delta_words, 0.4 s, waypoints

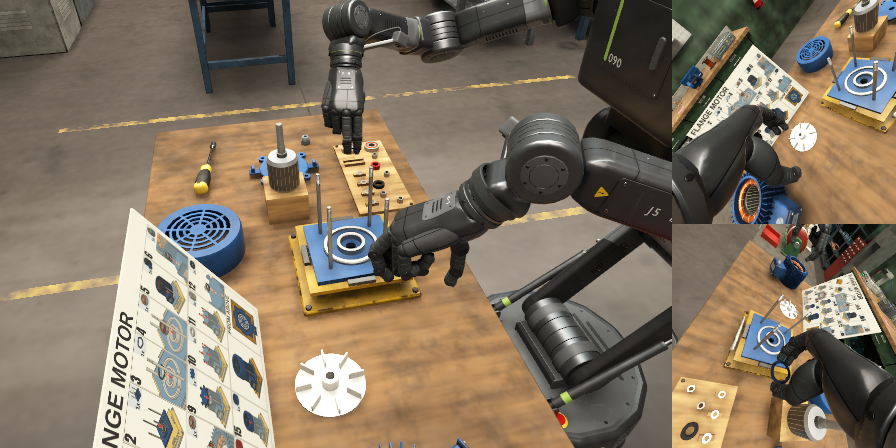R 25 503 860, 0 100 0, -6 0 -100, 33, tips 15 22 124, 24 70 125, 6 71 125, -10 42 56, -22 42 51. L 100 461 457, 1 100 0, 97 -1 -23, 62, tips 15 -8 124, 24 -85 125, 6 -85 125, -10 -40 66, -21 -39 60. Base. Camera 702, -1 64 77, 100 1 0

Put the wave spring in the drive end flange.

R left 5 up 38 near 116 tipaway 0 close 15t500508499i499496499m500495499r501500500l501499501 L right 0 close 1t500500501i500500500m500499500r500500501l499500500 B500500500
